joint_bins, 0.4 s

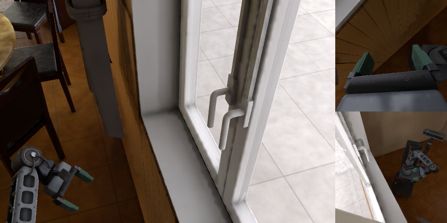R joints -36 -2 81 -51 113 -79, 380 64 1215, 20 -74 -65, -98 -19 -8, 94. Torso joints 358. Camera -16 -462 2163, 62 34 -70, 47 -88 -1

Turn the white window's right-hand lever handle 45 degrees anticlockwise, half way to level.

160 131 113 119 104 86 114 128
